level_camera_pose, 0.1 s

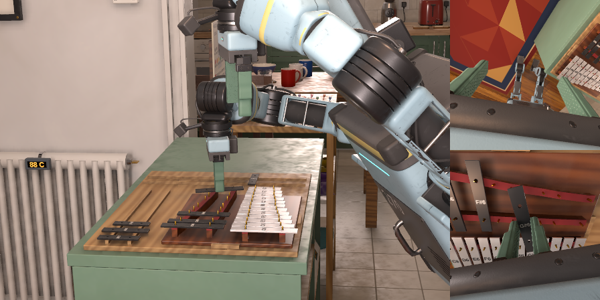R -28 510 1669, 1 100 1, -8 -1 100, 19. L 16 235 1240, 0 100 0, -15 0 99, 110. Base. Camera 600, -1 25 97, 100 3 0
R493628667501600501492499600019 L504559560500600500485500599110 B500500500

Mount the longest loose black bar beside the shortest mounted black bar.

R487630659500600500511500599000
